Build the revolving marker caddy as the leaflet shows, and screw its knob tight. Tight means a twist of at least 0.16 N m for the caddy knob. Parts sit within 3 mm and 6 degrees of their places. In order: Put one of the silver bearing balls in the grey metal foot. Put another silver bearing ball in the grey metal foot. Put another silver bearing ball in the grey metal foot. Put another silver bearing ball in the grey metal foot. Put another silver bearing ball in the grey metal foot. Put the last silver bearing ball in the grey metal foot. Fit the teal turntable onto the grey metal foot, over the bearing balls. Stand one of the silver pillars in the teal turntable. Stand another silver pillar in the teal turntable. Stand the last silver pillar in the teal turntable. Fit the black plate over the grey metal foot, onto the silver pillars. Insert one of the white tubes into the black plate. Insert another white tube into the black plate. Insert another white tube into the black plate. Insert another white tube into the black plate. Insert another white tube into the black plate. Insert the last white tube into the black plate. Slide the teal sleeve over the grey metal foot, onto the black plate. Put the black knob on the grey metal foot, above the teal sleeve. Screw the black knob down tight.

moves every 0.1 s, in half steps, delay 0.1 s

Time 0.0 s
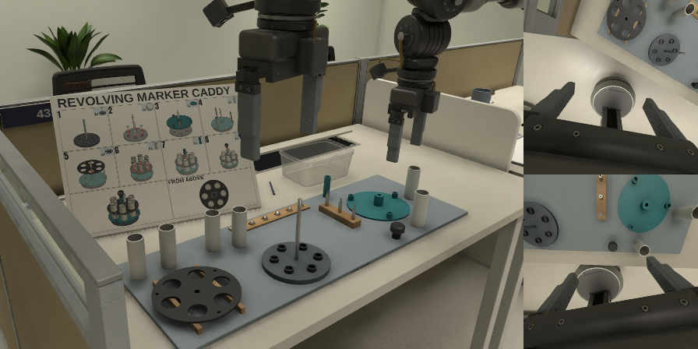C523 R572580469500600500559500581110e630502481 L508547385500600500559500581110e516475324

hold
R500494500 L500494500
R500482500e500482500 L500482500e500482500
R500464500e500464500 L500464500e500464500
R502450499e500452500 L502450499e500452500
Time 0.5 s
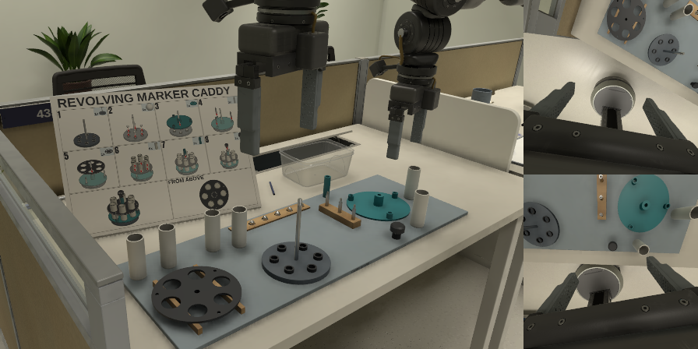C523 R571577469500600500559500581110e630500481 L508545385500600500559500581110e517474324

R502444499e502450499 L501444497e503450501
R502448499e502452499 L502448499e503452501
R500456500e500456500 L500456500e500456500
R500462500e500458500 L500462500e498458501
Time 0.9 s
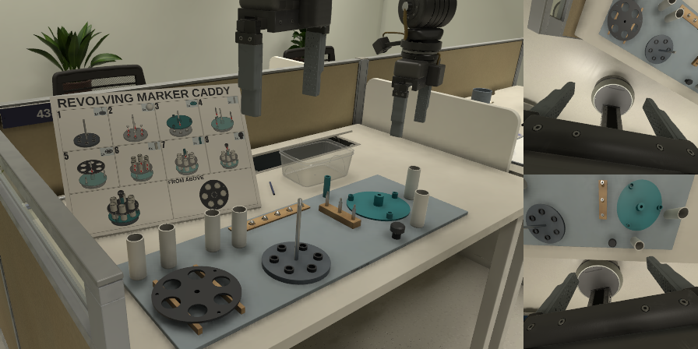C523 R572566469500600500559500581110e630490480 L508534384500600500559500581110e517464324

R498470501e498464501 L500470500e494464499
R500484500 L500484500
hold
hold
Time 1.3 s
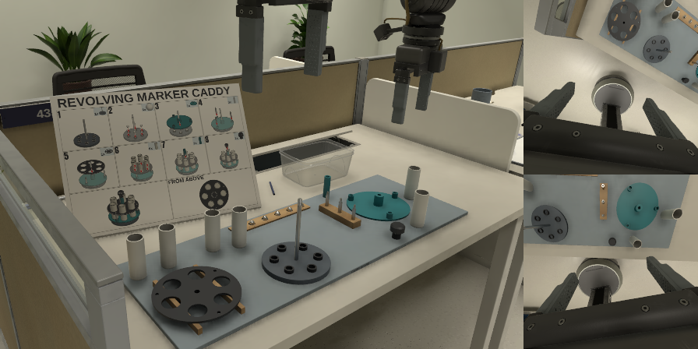C523 R572562469500600500559500581110e630484481 L508529384500600500559500581110e516457324

hold
hold
B501500501
B508500507
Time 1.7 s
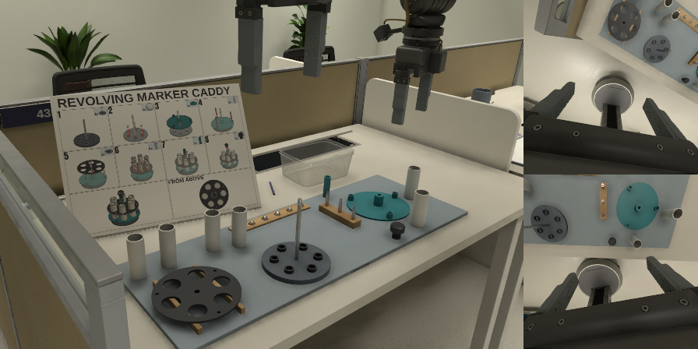C523 R572562469500600500559500581110e630484481 L508529384500600500559500581110e516457324

B521500518
B536501532
R487504502 L487506502 B548502543
B556502549
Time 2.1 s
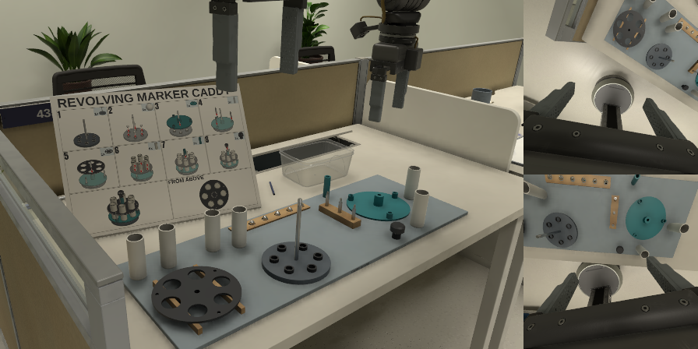C523 R556561470499600500554500584110e617484484 L498528381499600500554500584110e511457322

B558502549
B556502548
B547502542
B535501531
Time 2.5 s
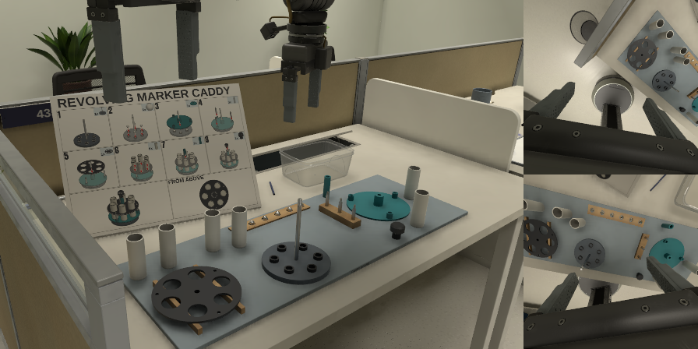C523 R517562469500600500542500591110e576484491 L471529373500600500542500591110e494457316

B521501518
R510496501 L508496502 B508500502
B504500484
L511494502 B507500466
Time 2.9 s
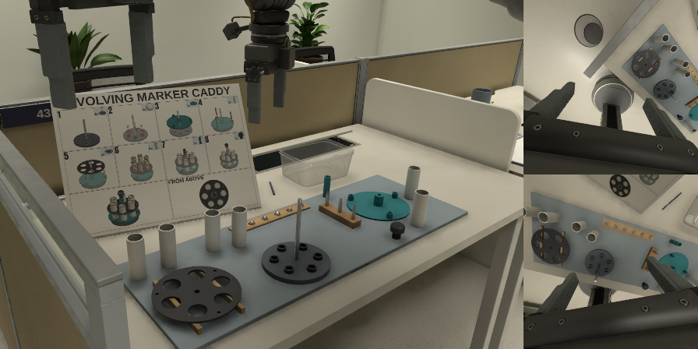C523 R505562468501600500538500592110e559484493 L463530371501600500538500592110e487457313

R503500505 L503498505 B512500450
R496506508 L494504509 B515499438
B518499430
R502500503 B518499429
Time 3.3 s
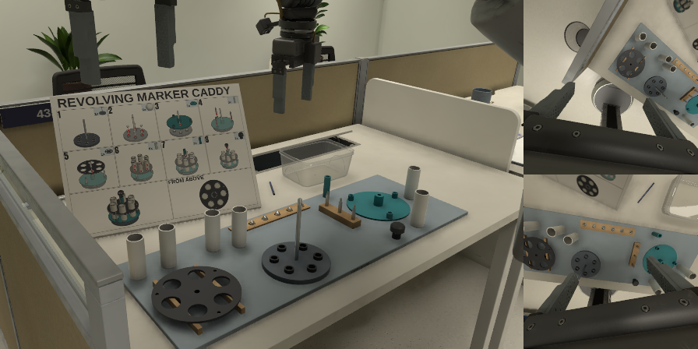C523 R519562484500600500552500586110e574484500 L463529394500600500552500586110e479457331

B517499431
R505496497 B515499437
B513500449
B509500465
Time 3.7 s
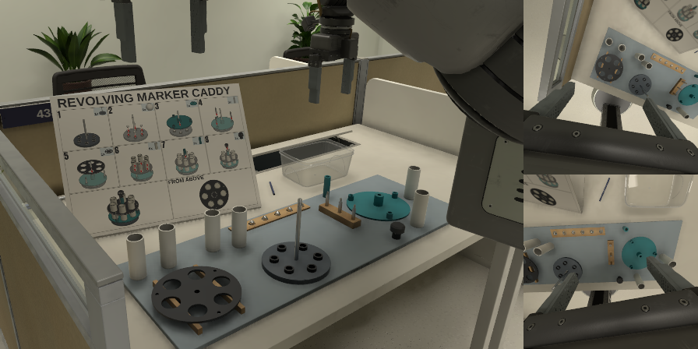C523 R540561502500600500567500575110e597484507 L468529424500600500567500575110e471457360

R495500496 B505500482
R497498495 L498500494
R498496494 L499498491
hold
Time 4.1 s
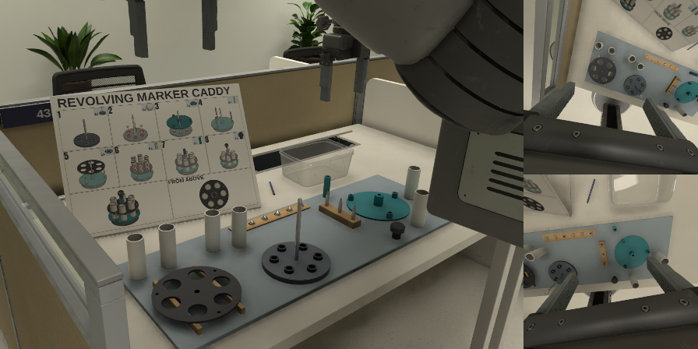C523 R545562506500600500570500571110e604484509 L470529431500600500570500571110e470457370

hold
R499502503
hold
hold
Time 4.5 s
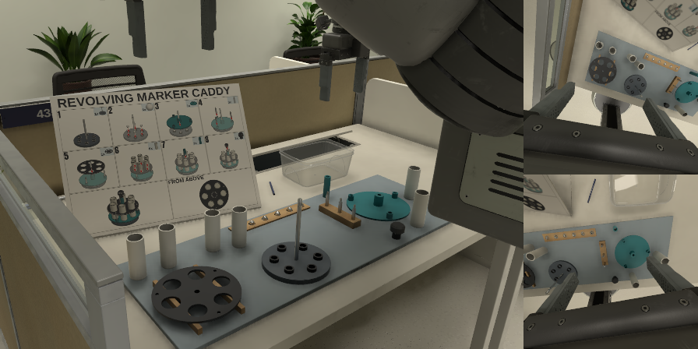C523 R545562506500600500570500571110e604484508 L470529431500600500570500571110e470457369

hold
R487498492500498500474e488490493 L500500488500506500500
R472500483500494500460e471476485 L501500476500514500500e494486473
R445500467500490500460e444462470 L497500456500526500500e494472451
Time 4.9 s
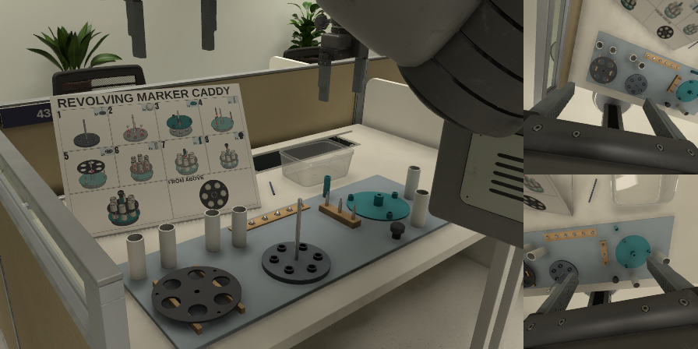C523 R543562505500600500569500572110e603483508 L470529429500600500572500569110e469457369

R426498453500486500460e425456456 L496498440500534500500e497462437
R412498443500484500460e412468450 L497498433500536500500e501460432
R409496442501484502460 L497498433502536499500e498468435
R408498443501484502460 L499502436500538500500e489482436
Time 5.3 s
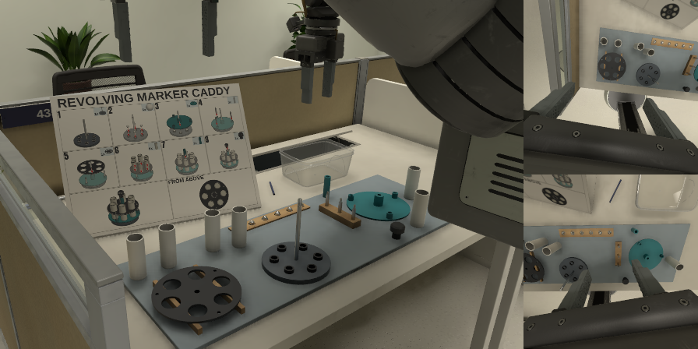C523 R528561495500600500562500579058e589476500 L469529417500600500586500551110e469450357

R410504447500484500473 L500510438500538500500e484496439
R409514445500482500500 L500522438499538498500
R413530447500484500500 L495540438499534498500
R427554455501486502500 L496566447500530500500
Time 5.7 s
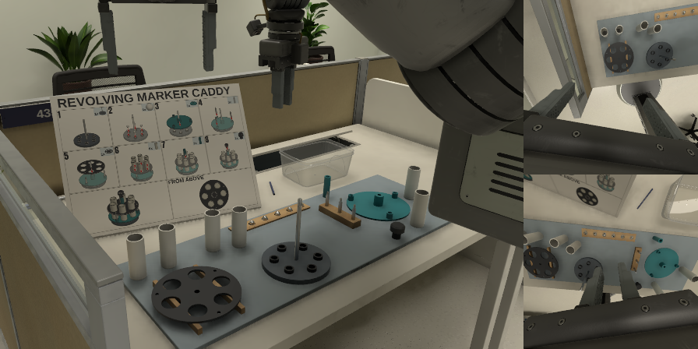C523 R510563484500600500552500585024e571477488 L469532405500600500596500526110e466449344

R445578467501490502500 L498588461500524500500
R464594481498492501500 L500600474500516500500e466552499
R473602489 L501606483500512500500e468554509
R481608489501496502500 L501608483500510500500
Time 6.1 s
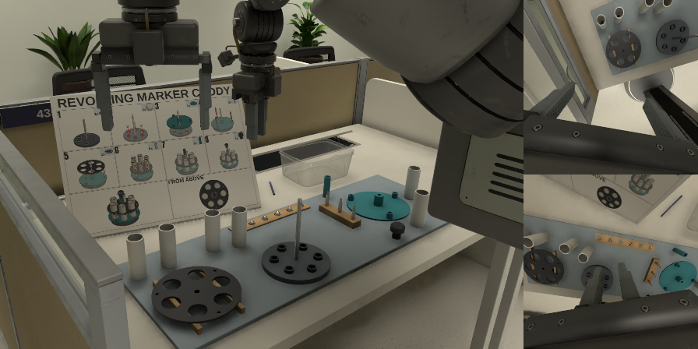C523 R499579477501600499546500589024e558488480 L468550397500600500599500511110e458457339

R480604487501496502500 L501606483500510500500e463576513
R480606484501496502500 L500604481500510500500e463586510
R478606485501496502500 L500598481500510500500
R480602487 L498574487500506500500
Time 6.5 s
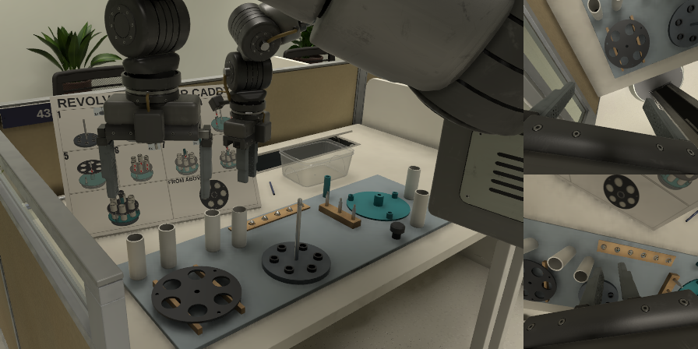C523 R495601474500600500544500590024e552504475 L468572393500600500600500504110e451472342

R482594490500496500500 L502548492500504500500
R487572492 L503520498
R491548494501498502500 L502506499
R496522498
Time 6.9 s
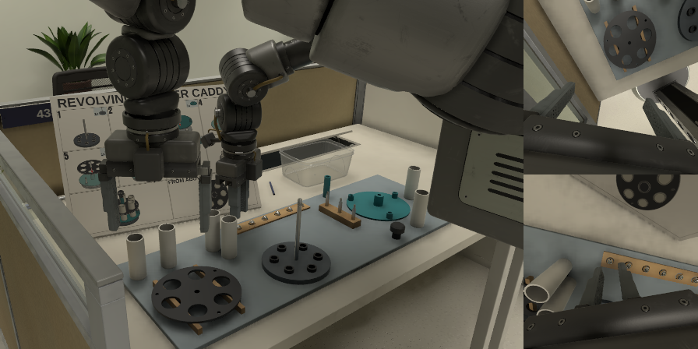C523 R491618472501600500542500591024e546520465 L468581392500600500600500501110e448481343

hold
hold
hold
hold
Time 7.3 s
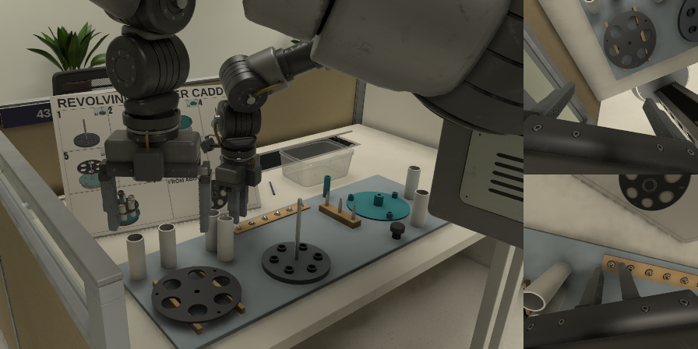C523 R491620472500600500541500591024e546522464 L468581392500600500600500501110e448481343

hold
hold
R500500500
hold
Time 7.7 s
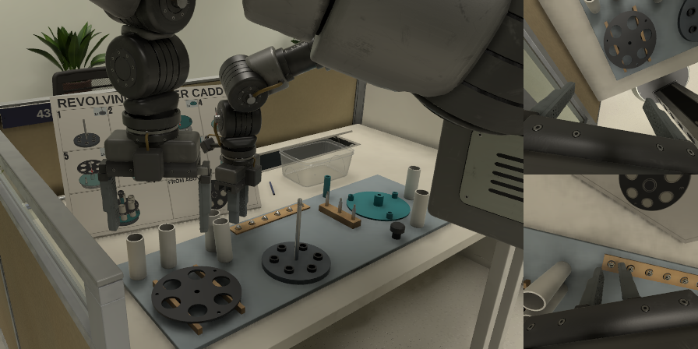C523 R491620472500600500541500591024e546522464 L468581392500600500600500501110e448481343

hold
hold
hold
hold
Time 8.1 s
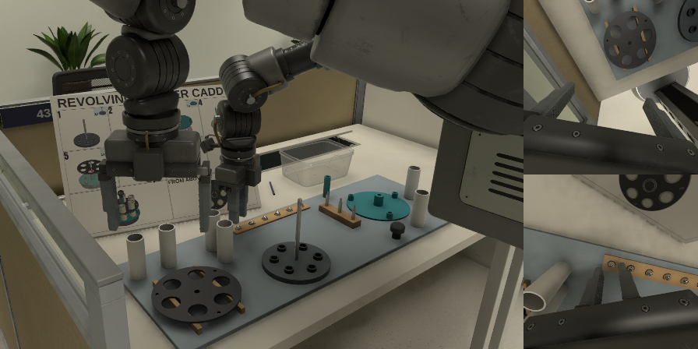C523 R491620472500600500541500591024e546522464 L468581392500600500600500501110e448481343

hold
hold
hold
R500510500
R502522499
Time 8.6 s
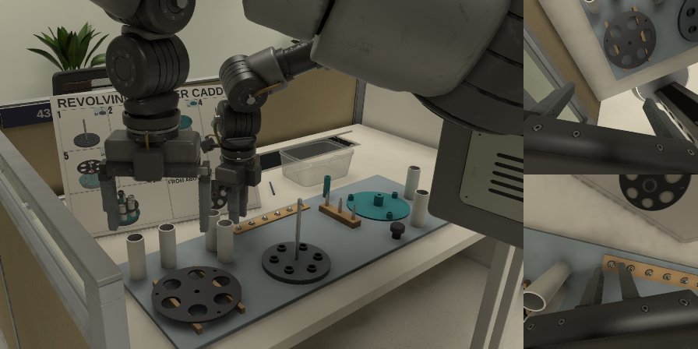C523 R491620472500600500541500591024e546522464 L468581392500600500600500501110e448481343

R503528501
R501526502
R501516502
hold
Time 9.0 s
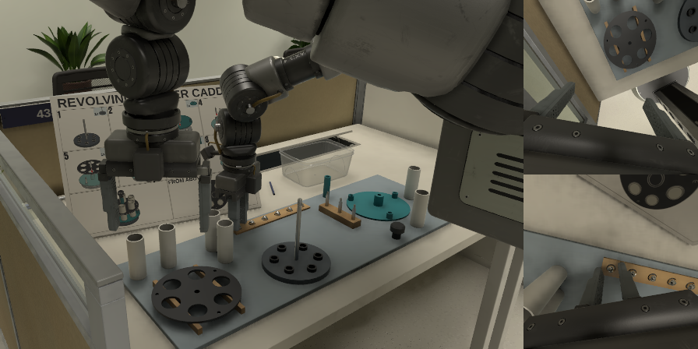C523 R491625472500600500542500591024e546527462 L468581392500600500600500501110e448481343

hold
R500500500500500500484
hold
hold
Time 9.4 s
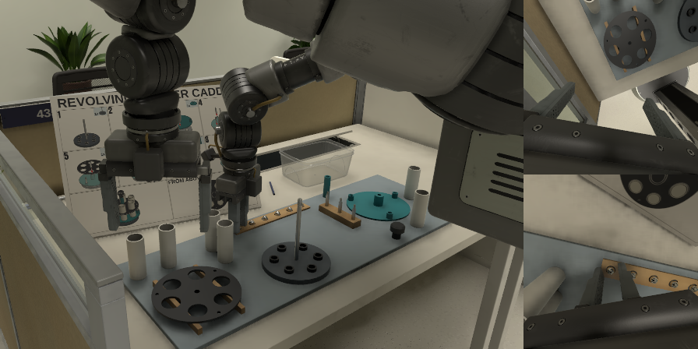C523 R491626472500600500542500591017e546527461 L468581392500600500600500501110e448481343

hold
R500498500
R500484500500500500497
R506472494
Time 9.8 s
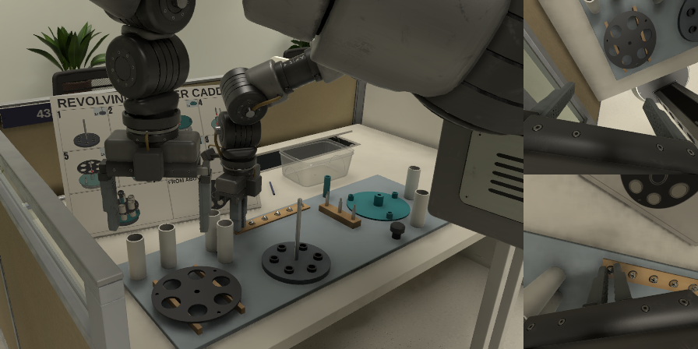C523 R491626472500600500541500591010e546527461 L468581392500600500600500501110e448481343

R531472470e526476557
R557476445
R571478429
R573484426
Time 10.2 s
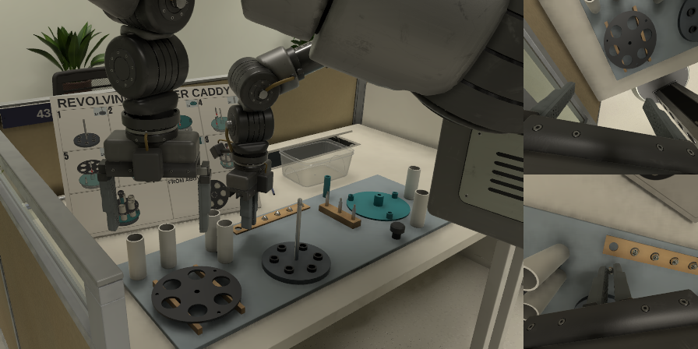C523 R500620463500600501541500591010e553522475 L468581392500600500600500501110e448481343

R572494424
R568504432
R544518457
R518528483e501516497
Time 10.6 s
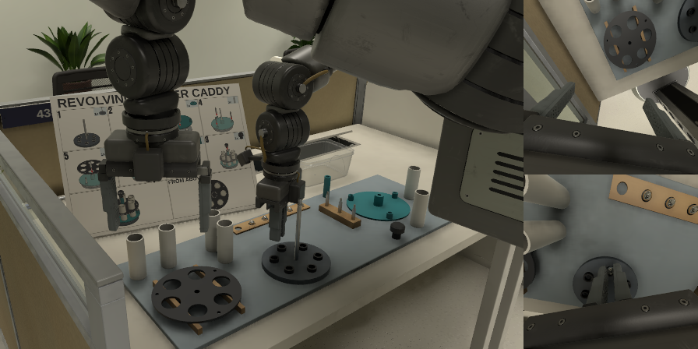C523 R512619451499600501541500591010e557523480 L468581392500600500600500501110e448481343

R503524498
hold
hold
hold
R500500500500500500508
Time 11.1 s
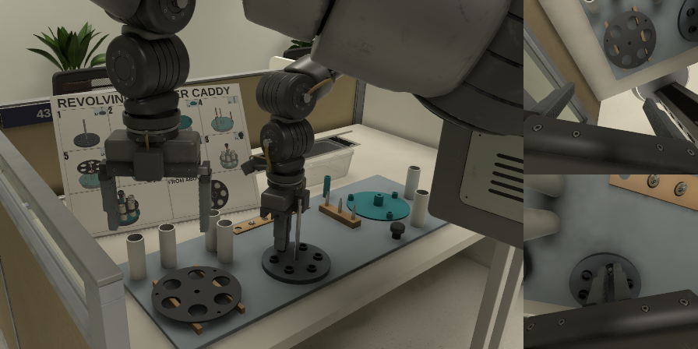C523 R513623450500600500542500591010e557525480 L468581392500600500600500501110e448481343

R500498500
R500486500
R498472504
R484470530
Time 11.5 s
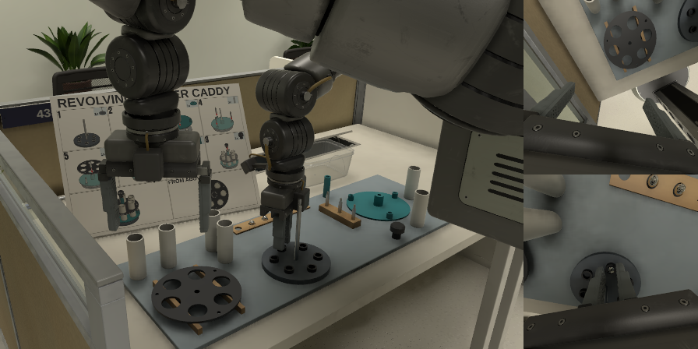C523 R513621450500600500542500591018e557524480 L468581392500600500600500501110e448481343

R469478559500500500504
R457490581
R454496590
R454502590e483496482
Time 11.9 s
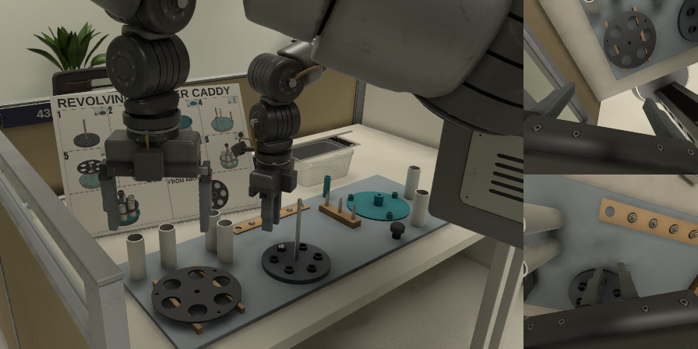C523 R506617462500600500542500591022e557521481 L468581392500600500600500501110e448481343

R457508581e476498470
R467512560e476510470
R480516535501500502504
R491512515
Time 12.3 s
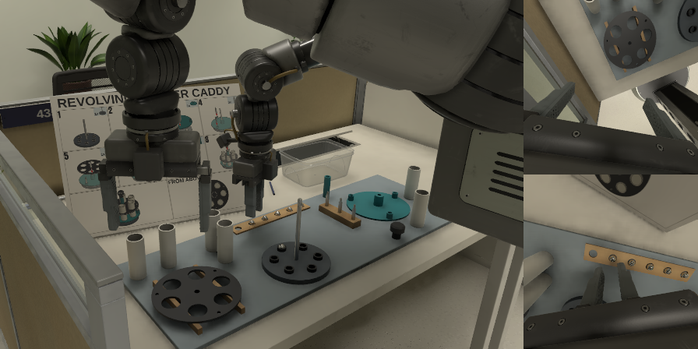C523 R499619477500600500542500591022e554521476 L468581392500600500600500501110e448481343

hold
R501500502500500500497
hold
hold
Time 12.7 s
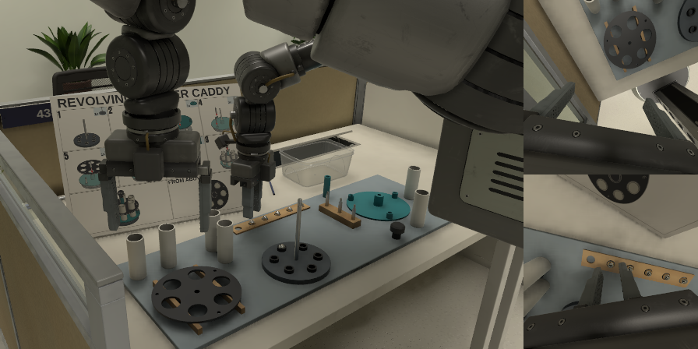C523 R498620478500600500541500591026e553523474 L468581392500600500600500501110e448481343

hold
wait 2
R501510497
R501522497
R499528498
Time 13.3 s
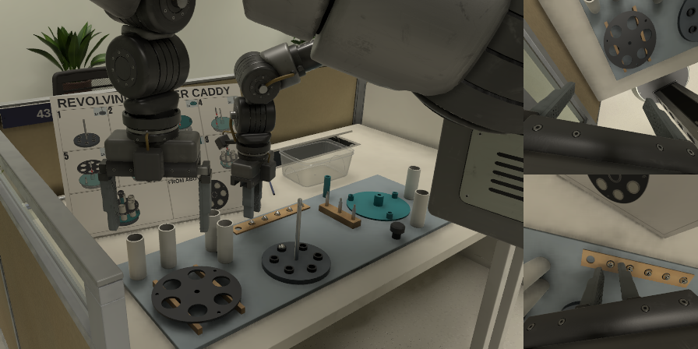C523 R498621478500600500542500591023e553523474 L468581392500600500600500501110e448481343

R498526501
hold
R500506500
hold
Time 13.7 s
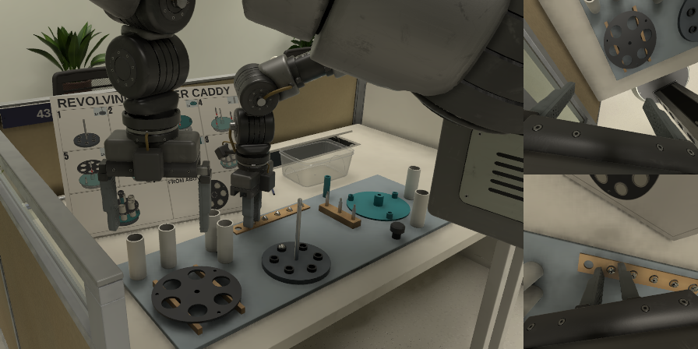C523 R498626478500600500541500591023e552527472 L468581392500600500600500501110e448481343

R502500499500500500485
hold
hold
hold
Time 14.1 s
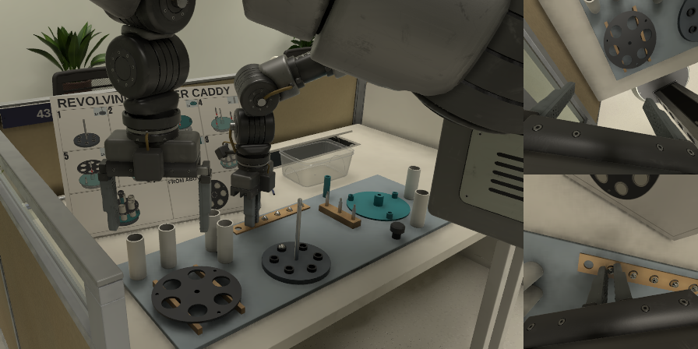C523 R498626478500600500541500591011e552527472 L468581392500600500600500501110e448481343

R500496500
R502484499500498500497
R499470491500496500497
R492470459500486500500
R484478422500474500500
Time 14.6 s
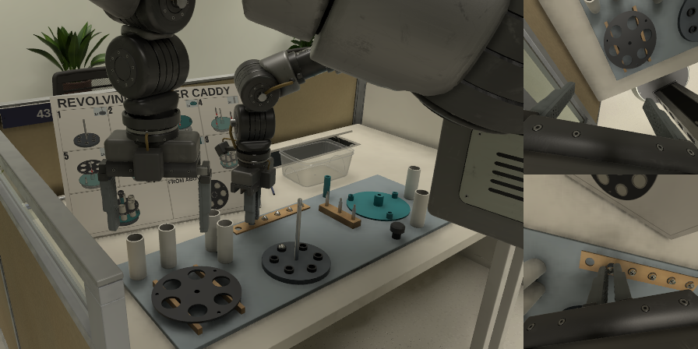C523 R498623477500600500540500592010e552525473 L468581392500600500600500501110e448481343

R486486399500464500500
R496488395500462500500e479482475
R521490398500462500500e490478492
R546492410500462500500e505482511
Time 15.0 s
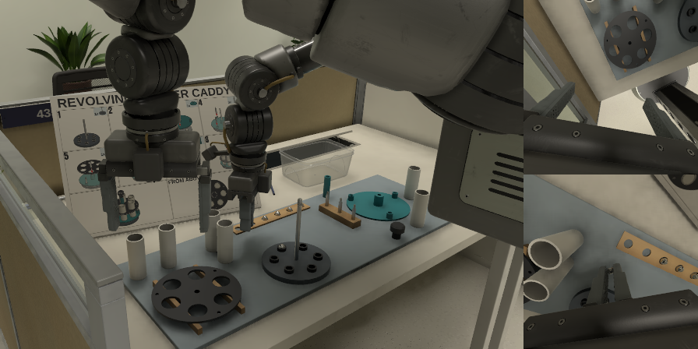C523 R496619459500600500519500598010e549521469 L468581392500600500600500501110e448481343

R564496419500462500500e510490519
R568504432499468498500e510494515
R545518459499480498500e507508507
R518530483e499520496
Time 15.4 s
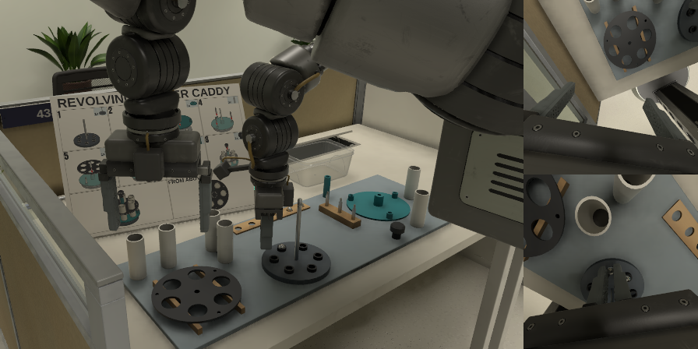C523 R507619442500600500494500600010e550519472 L468581392500600500600500501110e448481343

R503526498
hold
hold
hold
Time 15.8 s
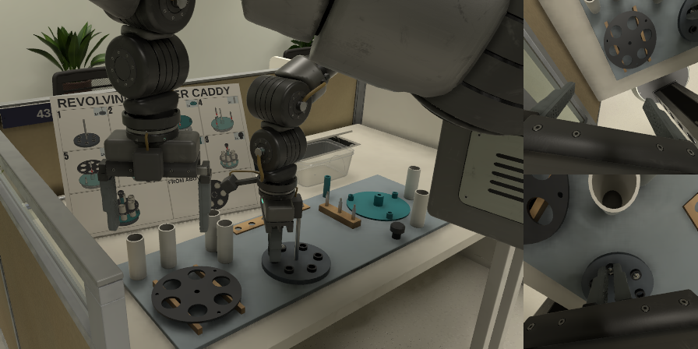C523 R509623440500600500490500599010e550521471 L468581392500600500600500501110e448481343

R500500500500500500508
R500496500
R500484500
R497470507500498500500
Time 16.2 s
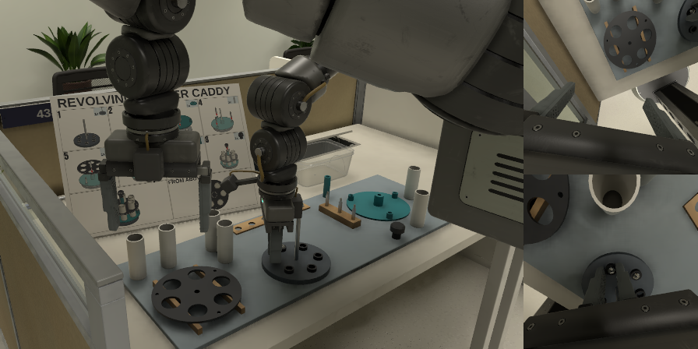C523 R509623440500600500490500599018e550521471 L468581392500600500600500501110e448481343

R480470535500488500500
R463480567500476500503
R451492592500468500500
R455498599500464500500
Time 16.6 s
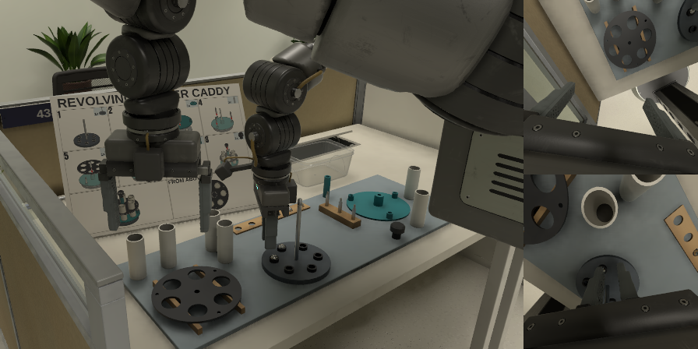C523 R506617447500600500482500598021e551517473 L468581392500600500600500501110e448481343

R476500605500464500500
R500498605501464502500e516482525
R522502606501466502500e529492541
R532506596501468502505e535502546
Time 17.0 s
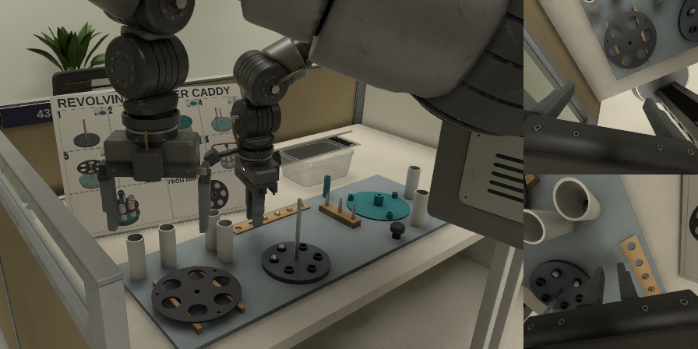C523 R500617467501600500458500591021e552515475 L468581392500600500600500501110e448481343

R527514571500476500500e528510532
R515516545500484500500e515516516
R505512518500494500497
hold
